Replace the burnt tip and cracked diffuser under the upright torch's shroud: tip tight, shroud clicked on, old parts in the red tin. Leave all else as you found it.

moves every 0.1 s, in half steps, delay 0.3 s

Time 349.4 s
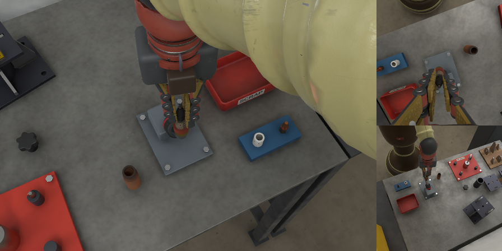C564 R498638324501600500401500483014e535515240

R502498499500542500500
R502498499500582500500
R503498498500606500500
R502496496500612500500
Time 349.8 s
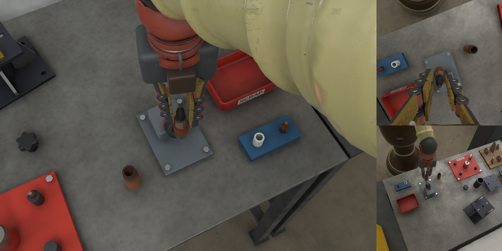C564 R498637324501600500401501488024e535515240

R502496496500612500500
R502496496500612500500
R502496499500612500500
R502496499498614501500
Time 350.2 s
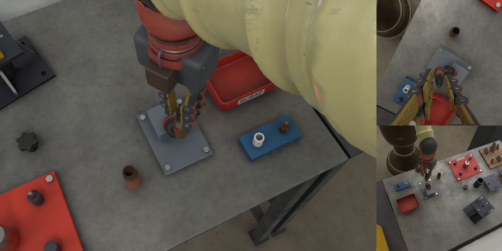C564 R498637324501600500419501558023e535515240

R503496498498614501500
R503498498500612500500
R503496498500612500500
R501496497500612500500
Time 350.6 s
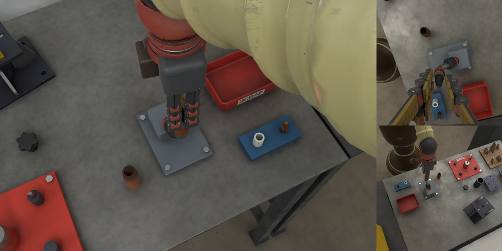C564 R498637324500600499486501599024e535515240

R503496498500612500500
R503496498500612500500
R503496498498612501500
R501496497498612501500
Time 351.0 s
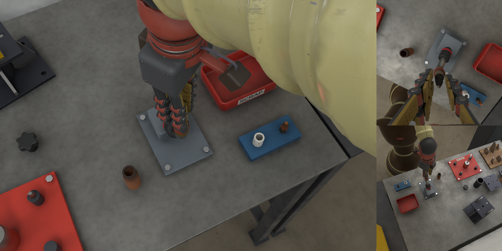C564 R498637324500600500562500579024e535515240

R501498497500612500500
R502496499500612500500
R503496498500612500500
R503496498500612500500
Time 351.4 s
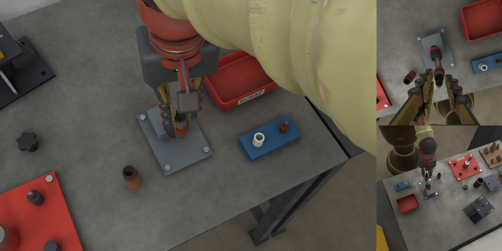C564 R498637324500600500599500510024e535515240

R502498496500612500500
R502496496499612503500
R503496498499612503500
R503496498500614500500
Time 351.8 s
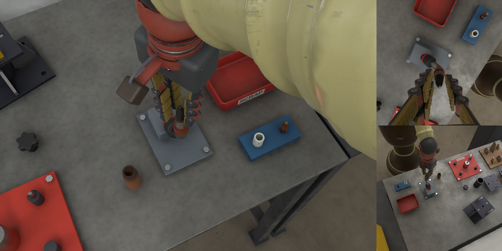C564 R498638324501600500576500435023e535515240

R502496499499612498500
R501496497500608500500
R501496497500572500500
R502496496500530500500
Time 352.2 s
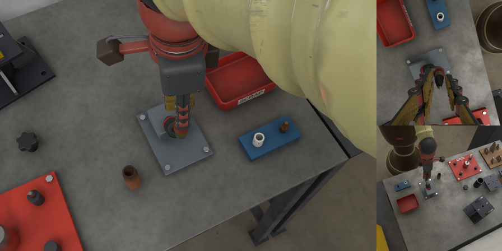C564 R498638324500600500506500400023e535515240

hold
hold
R502498499501500502484
hold
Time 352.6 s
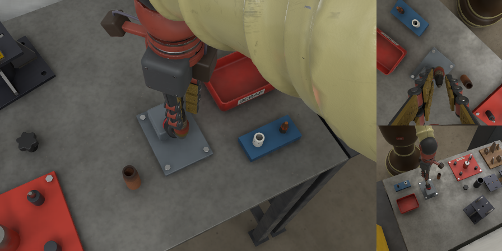C564 R498637324501600500464500407024e535515240

R503496498
hold
hold
hold
hold
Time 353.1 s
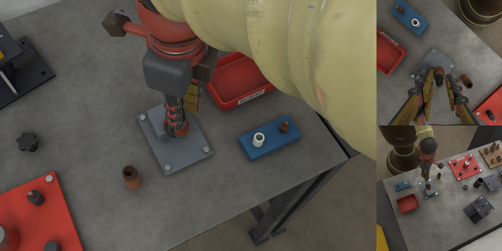C564 R498638324500600500464500407023e535515240

hold
hold
hold
R502496499500494500500
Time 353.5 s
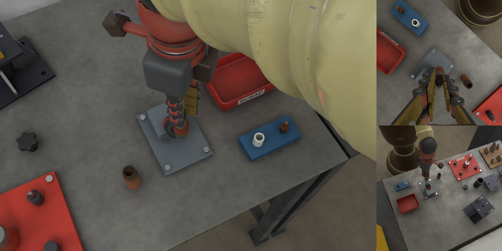C564 R498638324500600500464500407013e535515240

R502496499500458500500
R502496499502418499500
R502496499502394499500
R502496499502388499500
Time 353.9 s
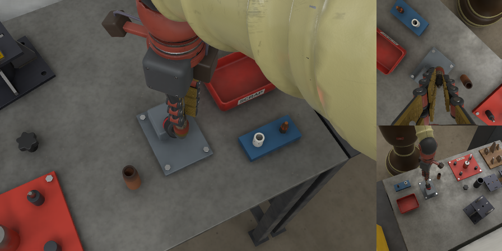C564 R498638324500600500466500406012e535515240

R502496499501386502500
R502496499501386502500
R502496499503388501500
R502496499503388501500
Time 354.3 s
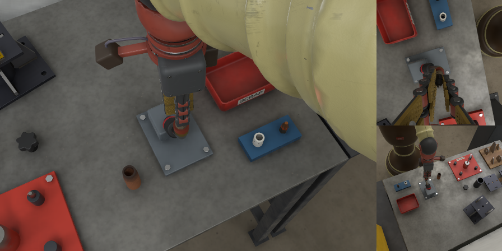C564 R498638324500600500531500405012e535515240

R502496499503388501500
R502496499501388502500
R502496499501388502500
R502496499503386501500
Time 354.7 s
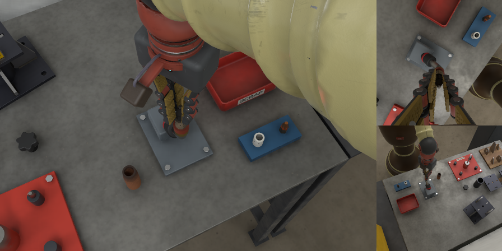C564 R498638324500600500590500457012e535515240

R502496499503386501500
R502496499501388502500
R502496499500388500500
R501496497503388501500
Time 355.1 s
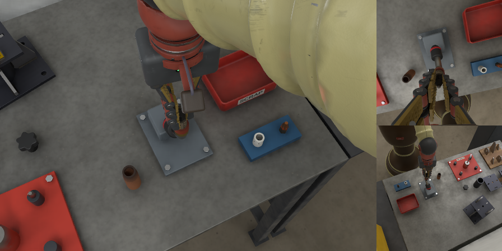C564 R498637324500600500594500535012e535515240

R501496497503388501500
R501496497501388502500
R503496498500388500500
R503496498502388499500
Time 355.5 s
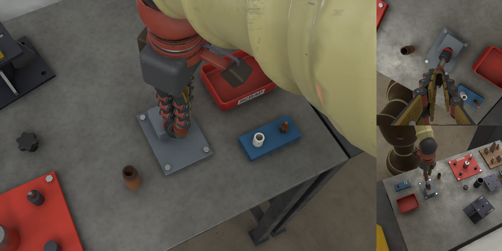C564 R498637324500600500539500592012e535516240

R503496498503386501500
R503496498501386502500
R503496498500388500500
R503496498502388499500
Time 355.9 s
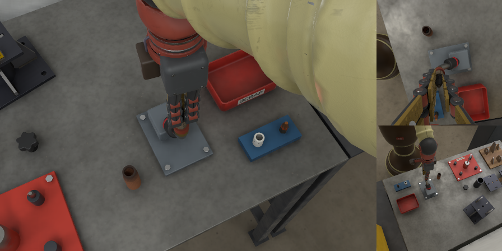C564 R498637324500600499461501592012e535516240

R503496498503388501500
R503496498501392502500
R503496498500428500500
R503496498500470500500
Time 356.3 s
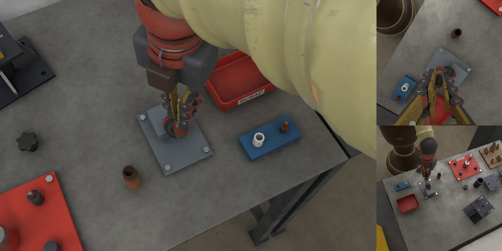C564 R498637324501600499406501535012e535516240

Re494498510
hold
hold
R503496498500500500515
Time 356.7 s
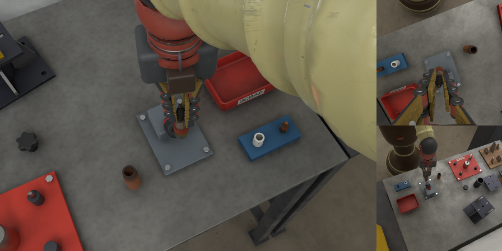C564 R498637324500600499401500484012e535516240

R503496498500500500512
hold
hold
hold
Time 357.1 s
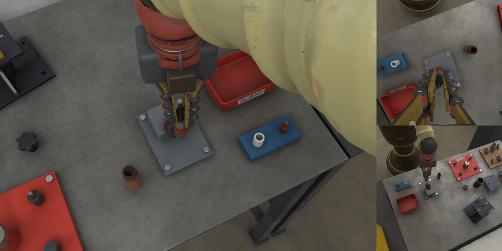C564 R498637324500600499401500484012e535515240

hold
R501496497501506502500
R502496499501540502500
R503496498500582500500
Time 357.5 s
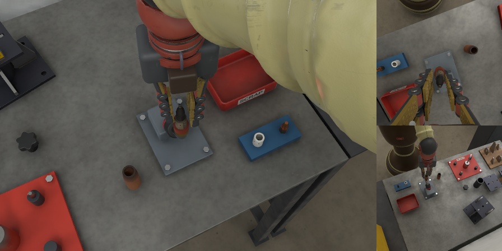C564 R498637324501600499401500484024e535515240

R503496498499606498500
R501496497500612500500
R502496499500612500500
R503496498500612500500
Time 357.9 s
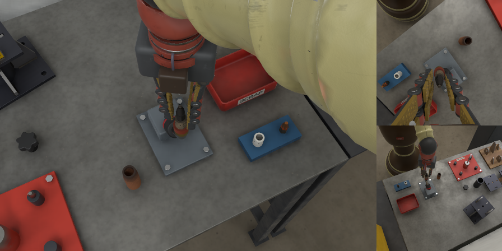C564 R498637324500600500402500522024e535515240

R503496498498612501500
R502496496498614501500
R502496499500614500500
R502496499500612500500
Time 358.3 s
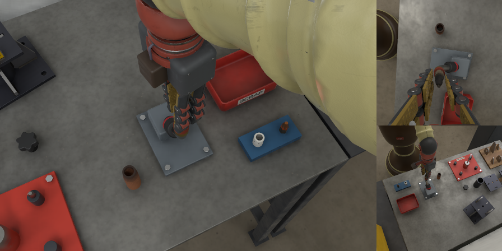C564 R498637324500600500448500585024e535515240

R501496497500612500500
R503496498498612501500
R503498498498612501500
R503498498500612500500
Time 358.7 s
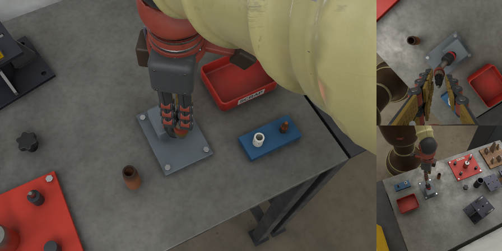C564 R498637324500600500526500597024e535515240

R502496496500612500500
R501494497500612500500
R502496499498612501500
R502498499498612501500
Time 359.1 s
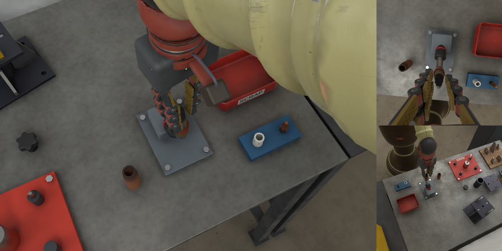C564 R498637324500600500588500548024e535515240

R503498498500612500500
R503496498500612500500
R502494496500612500500
R503496498498614501500
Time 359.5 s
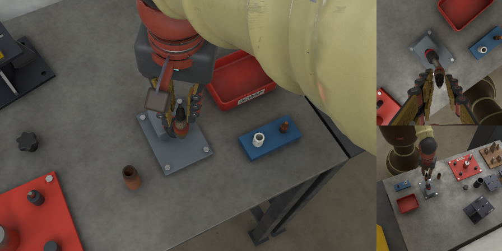C564 R498637324500600500596500470024e535515240

R502496499500612500500
R502498499500612500500
R501496497500612500500
R502496496500608500500
